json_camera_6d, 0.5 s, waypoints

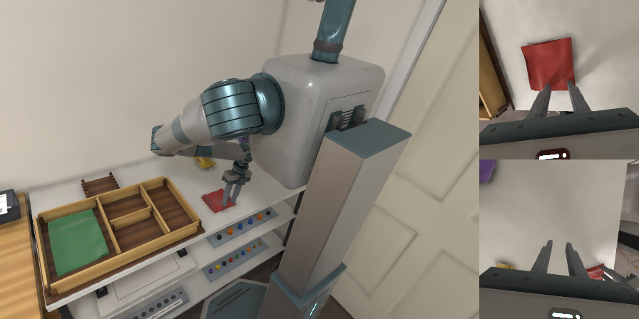R 46 -61 1438, -9 94 33, 32 34 -88, 34. L -50 194 1208, -28 86 43, 75 -8 65, 42. Base. Camera 855, 12 -82 -56
{"right": {"position": [0.046, -0.061, 1.438], "rotation": [0.943, -0.031, 0.331, 0.321, 0.339, -0.884], "gripper": 0.034}, "left": {"position": [-0.050, 0.194, 1.208], "rotation": [-0.596, -0.509, 0.621, 0.752, -0.083, 0.654], "gripper": 0.042}, "base": [0.000, 0.000, 0.000]}

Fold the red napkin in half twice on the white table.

{"right": {"position": [0.046, -0.061, 1.438], "rotation": [0.943, -0.030, 0.331, 0.321, 0.339, -0.884], "gripper": 0.034}, "left": {"position": [-0.055, 0.201, 1.210], "rotation": [-0.597, -0.509, 0.620, 0.752, -0.084, 0.654], "gripper": 0.042}, "base": [0.000, 0.000, 0.000]}
